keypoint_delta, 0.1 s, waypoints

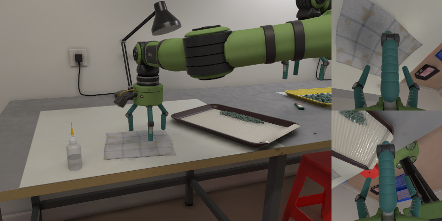R 414 145 858, 0 100 0, 94 0 33, 102. L -49 296 773, 0 100 -1, 94 0 -35, 99. Camera 1077, 0 28 96, 100 -1 0

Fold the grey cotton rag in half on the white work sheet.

R500500500495500499503500502 L500536499474500513526500492
